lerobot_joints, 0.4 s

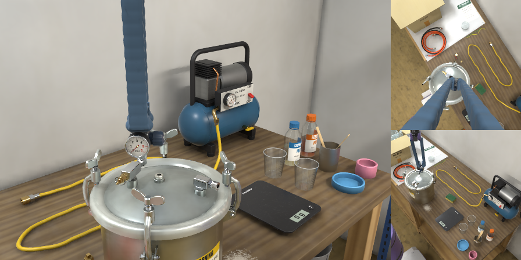R joints -26 23 98 0 59 -26, 619 288 375, 0 0 -100, 79 -62 0, 10. Torso joints 330. Camera 25 690 642, 68 -62 -39, -68 -74 0
{"j1.pos": -26.0, "j2.pos": 22.5, "j3.pos": 97.9, "j4.pos": 0.1, "j5.pos": 59.4, "j6.pos": -25.8, "grip.pos": 5, "t1.pos": 330.0}

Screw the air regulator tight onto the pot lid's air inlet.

{"j1.pos": -25.8, "j2.pos": 22.7, "j3.pos": 97.7, "j4.pos": 0.5, "j5.pos": 59.6, "j6.pos": 11.0, "grip.pos": 0, "t1.pos": 330.0}
